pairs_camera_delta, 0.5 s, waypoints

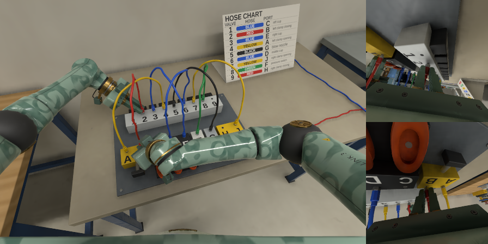R -138 84 579, -52 2 86, -69 58 -43, 11. L -168 -51 659, 71 53 47, 20 -79 58, 11. Base. Head 0 53. Camera 581, 0 -60 -80

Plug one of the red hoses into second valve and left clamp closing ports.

R: position x=+0 y=+5 z=+8 rotation rx=-0.6 ry=+0.4 rz=-0.4 grip=-11 | L: position x=+0 y=+7 z=+8 rotation rx=+0.2 ry=-0.7 rz=+0.6 grip=-11 | base forward=+0 left=+0 turn_left=+0.0
